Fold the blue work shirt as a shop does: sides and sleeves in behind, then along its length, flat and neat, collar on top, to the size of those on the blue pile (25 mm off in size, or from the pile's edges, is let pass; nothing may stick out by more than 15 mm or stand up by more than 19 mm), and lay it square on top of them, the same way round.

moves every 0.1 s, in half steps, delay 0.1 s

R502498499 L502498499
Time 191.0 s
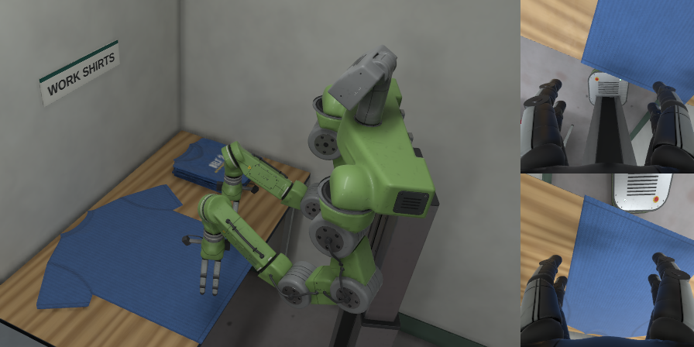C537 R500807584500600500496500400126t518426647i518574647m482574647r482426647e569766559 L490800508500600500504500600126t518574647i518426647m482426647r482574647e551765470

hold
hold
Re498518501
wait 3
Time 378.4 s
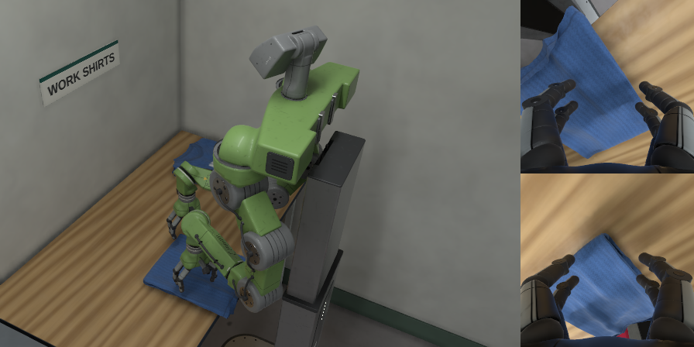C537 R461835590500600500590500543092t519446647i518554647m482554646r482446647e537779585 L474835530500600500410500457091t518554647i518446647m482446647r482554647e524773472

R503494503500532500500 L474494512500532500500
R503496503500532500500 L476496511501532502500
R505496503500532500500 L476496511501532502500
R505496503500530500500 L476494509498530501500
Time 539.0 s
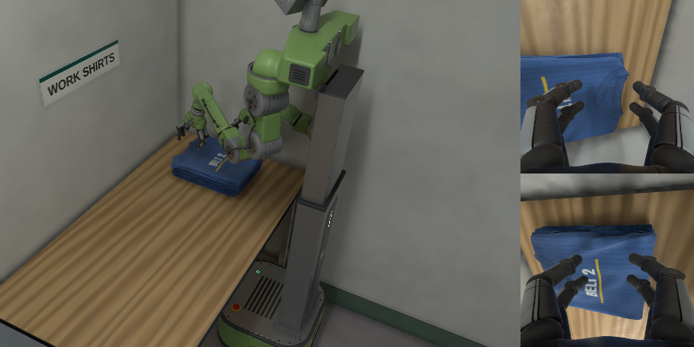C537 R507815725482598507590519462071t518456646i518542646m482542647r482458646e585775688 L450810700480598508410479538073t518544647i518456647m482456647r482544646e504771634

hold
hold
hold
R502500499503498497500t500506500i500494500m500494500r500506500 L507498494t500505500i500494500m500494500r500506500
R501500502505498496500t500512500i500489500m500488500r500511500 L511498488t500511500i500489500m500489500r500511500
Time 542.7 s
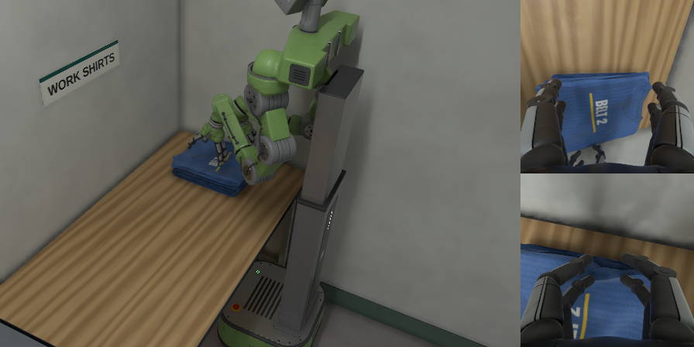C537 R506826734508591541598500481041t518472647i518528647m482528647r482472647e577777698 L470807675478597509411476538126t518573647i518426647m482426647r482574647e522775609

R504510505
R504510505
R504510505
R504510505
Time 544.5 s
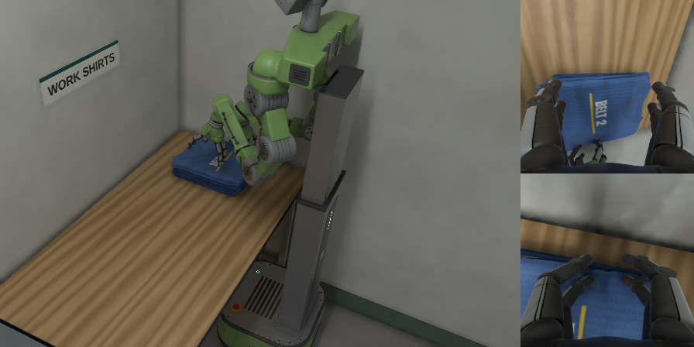C537 R508833738508591541598500481041t518472647i518528647m482528647r482472647e578778696 L470807675478597509411476538126t518573647i518426647m482426647r482574647e522775609

hold
R500500500m500501500
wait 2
R500490500m500500501
R500482500
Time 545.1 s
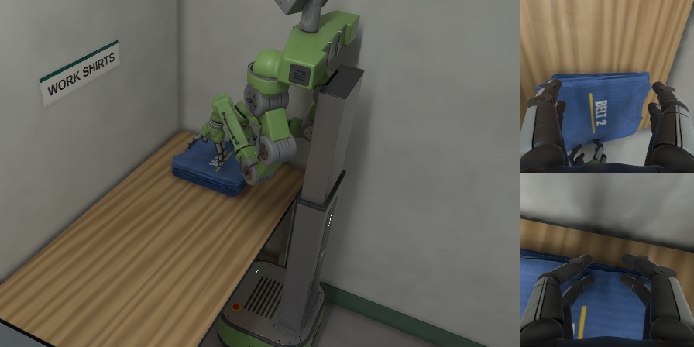C537 R507833738508591541598500481041t518472647i518528647m482529646r482472646e578778696 L470807675478597509411476538126t518573647i518426647m482426647r482574647e522775609

R502478499
R502476499
R500472500
R499472498
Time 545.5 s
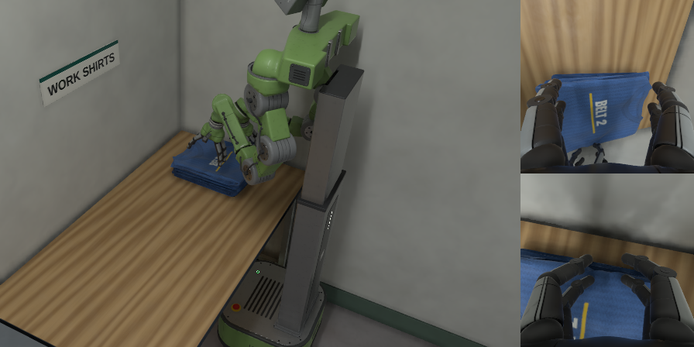C537 R507828738508591541598500481041t518472647i518528647m482529647r482471647e577777696 L470807675478597509411476538126t518573647i518426647m482426647r482574647e522775609

R499474498499502502500
R499474498495502504500
R497474497491502505500
R491476492490504507500
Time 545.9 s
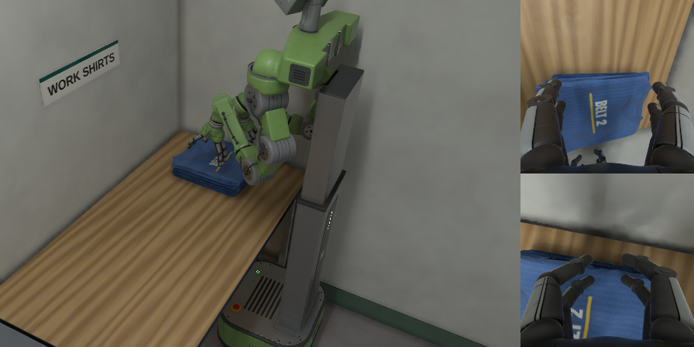C537 R507822737507592539598501480041t518472647i518528647m482529647r482471647e577776696 L470807675478597509411476538126t518573647i518426647m482426647r482574647e522775609

R488478489490504509500
R488478489490504509500
R486480489488504508500
R486482488488504508500
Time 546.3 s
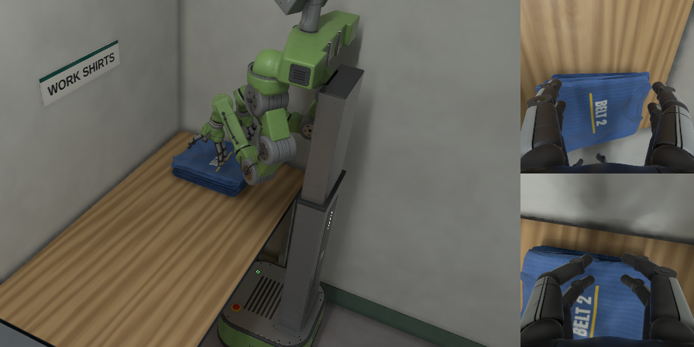C537 R504817735501595531597506477041t518472647i518528647m482529647r482471647e575776696 L470807675478597509411476538126t518573647i518426647m482426647r482574647e522775609

R486482489488504510500
R488484489489504512500
R489484491491506511500
R491486492493506511500
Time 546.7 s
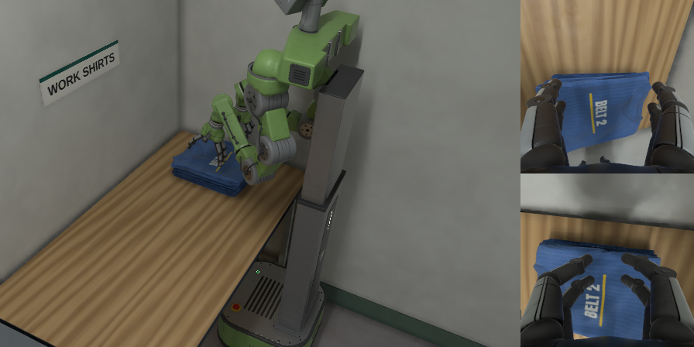C537 R501814733495597523596512473041t518472647i518528647m482529647r482471647e574776695 L470807675478597509411476538126t518573647i518426647m482426647r482574647e522775609

R491488492490504509500
R491488492490504509500
R491488492493506511500
R491490492492504509500
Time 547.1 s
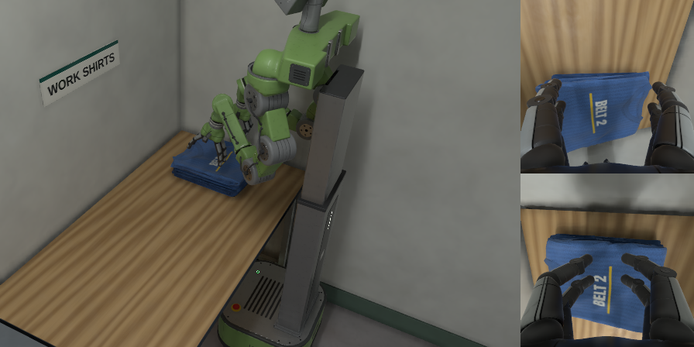C537 R498811731488598517593517468041t518472647i518528647m482529647r482471647e574776695 L470807675478597509411476538126t518573647i518426647m482426647r482574647e522775609

R491492492492504509500
R494494493494504508500
R494494495495504506500
R494496495495502506500
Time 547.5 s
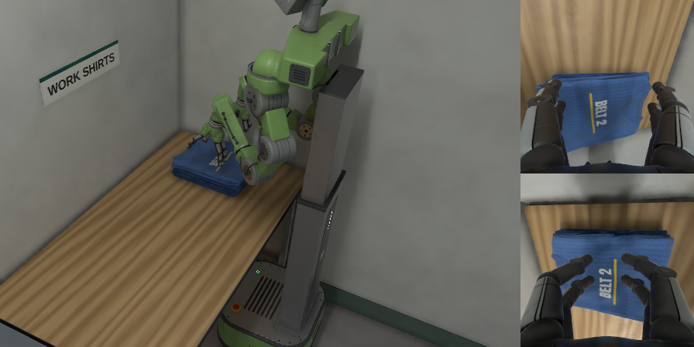C537 R496810729483598512591520464041t518472647i518528647m482529647r482471647e573776695 L470807675478597509411476538126t518573647i518426647m482426647r482574647e522775609

R496496495495502506500
R498498494495502506500
R499498496
hold
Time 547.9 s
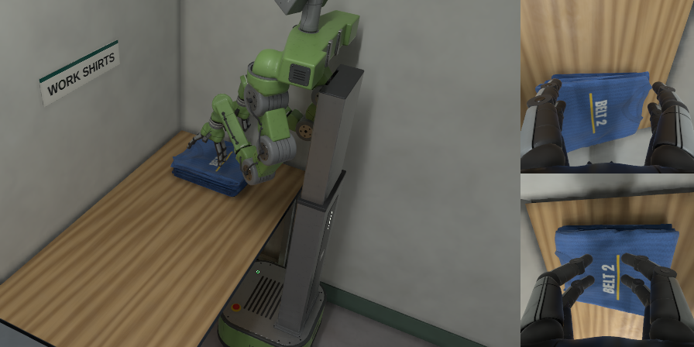C537 R495809728479597509590523462041t518472647i518528647m482529647r482471647e574777694 L470807675478597509411476538126t518573647i518426647m482426647r482574647e522775609

hold
hold
R506500498t500494500i500506500m500505500r500495500 L506500498
R511500495t500489500i500511500m500511500r500489500 L511500495
R515498493t500484500i500516500m500516500r500484500 L515498493
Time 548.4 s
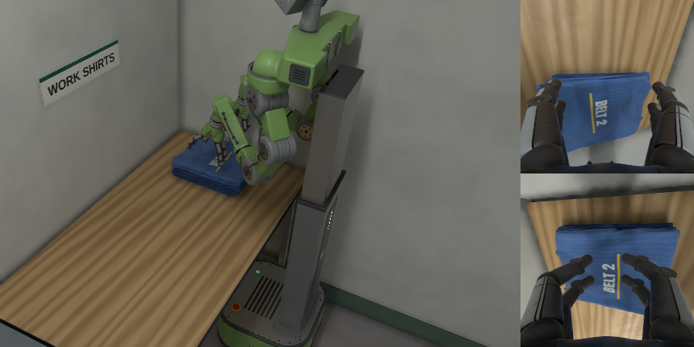C537 R496809728479597509590523462046t518469647i518531647m482531647r482469647e575777694 L471807675478597509411476538126t518573647i518426647m482426647r482574647e522775608

R519498492t500482500i500518500m500518500r500482500 L517498493
R520500490t500482500i500519500m500519500r500481500 L520498492
R522500489t500482500i500519500m500519500r500481500 L522500489
R524498489t500483500i500519500m500519500r500481500 L524500489
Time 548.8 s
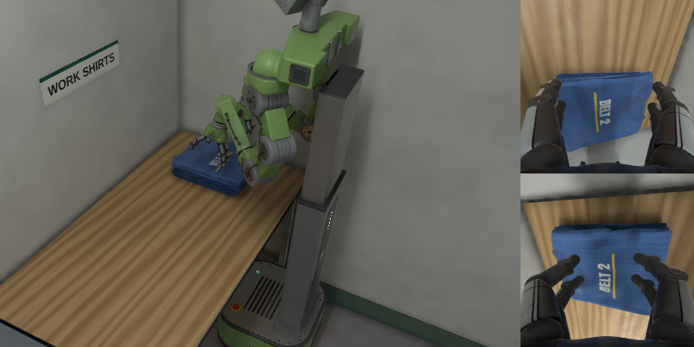C537 R500809727479597509590523462088t518448647i518551647m482552647r482449647e579776692 L474806674478597509411476538126t518573647i518426647m482426647r482574647e524775605

R524500491t500482499i500519499m500518499r500481499 L524500489
R524500491t500490500i500514499m500514499r500486499 L524500489
R526500488t500494500 L524500491
R524500489t500496500m500503500 L524500489
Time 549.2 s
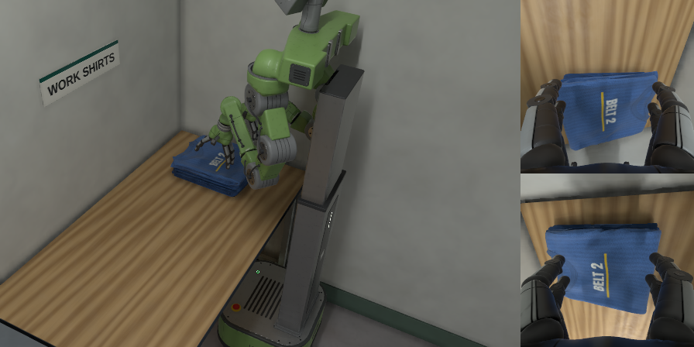C537 R505809724479597509590523462126t518429647i518573646m482573646r482427646e585774689 L480806671478597509411476538126t518573647i518426647m482426647r482574647e526774601

R522500491t500497500 L522500489
R520500492 L520500492
R517500493 L517500493500500500500
R513500494 L515500493
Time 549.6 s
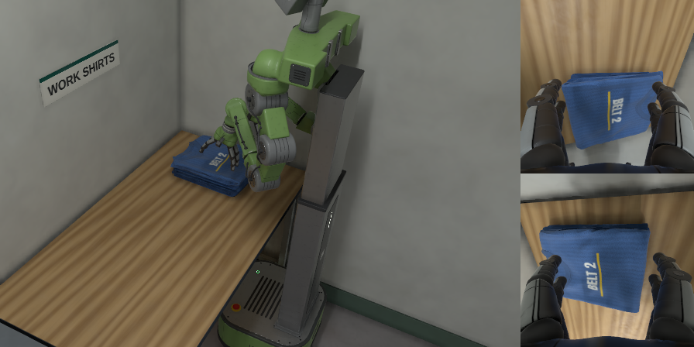C537 R510809722479597509590523462126t518425647i518574646m482574647r482426646e590773687 L484806669478597510411476538126t518573647i518426647m482426647r482574647e527774597

R511500495 L511500495
L506500498
R502500499
hold
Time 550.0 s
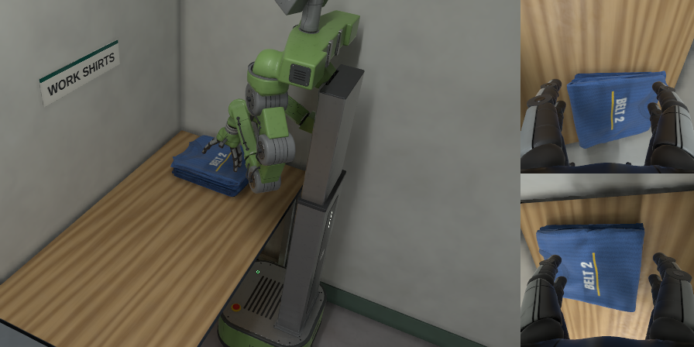C537 R511809722479597509590523462126t518426647i518574646m482574647r482426646e591772686 L486807669478597509411476538126t518573647i518426647m482426647r482574647e527774596

hold
hold
B494500500
B482500500
B470500500
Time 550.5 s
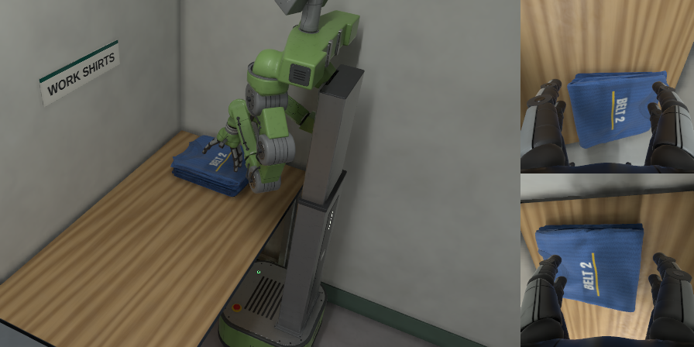C537 R513810721480598509590522462126t518426647i518574646m482574647r482426646e594772685 L488807668478597509410476538126t518573647i518426647m482426647r482574647e530774595

B460500500
B451500500
B446500499
B444500499
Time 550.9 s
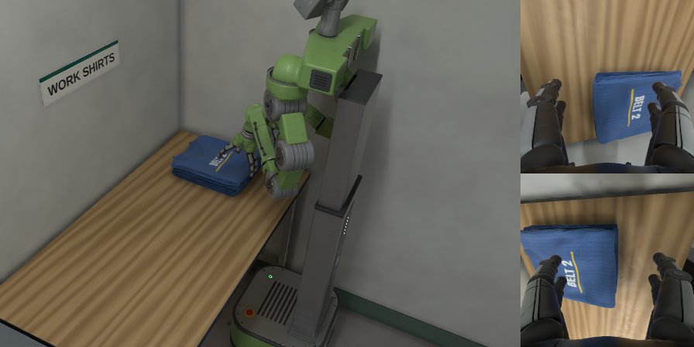C537 R534809712479597509590523462126t518426647i518574646m482574647r482426646e614772677 L508806659478597510411476538126t518573647i518426647m482426647r482574647e549774586

B445500500
B449500500
B456500500
B465500500
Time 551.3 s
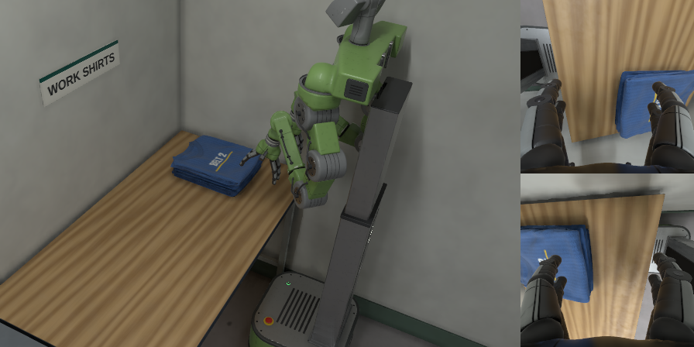C537 R555809703479597509590523462126t518426647i518574646m482574647r482426646e634772668 L529806650477597510411475538126t518573647i518426647m482426647r482574647e569774578

B476500500
B488500500
hold
hold
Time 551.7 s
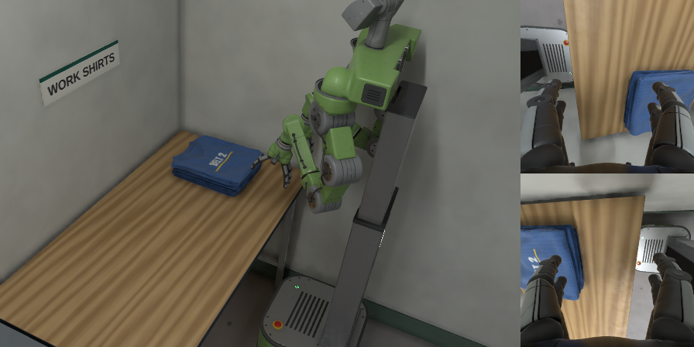C537 R561809701479597509590523462126t518426647i518574646m482574647r482426646e640772666 L536806648477597510411475538126t518573647i518426647m482426647r482574647e575774576

hold
hold
hold
hold
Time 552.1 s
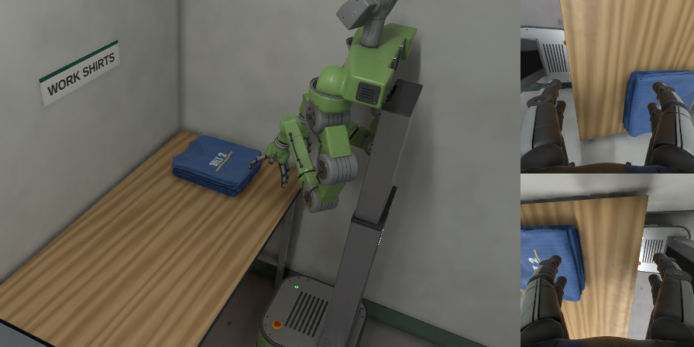C537 R560809701479597509590523462126t518426647i518574646m482574647r482426646e640772665 L534807648478597509411476538126t518573647i518426647m482426647r482574647e575774576

hold
hold
hold
hold
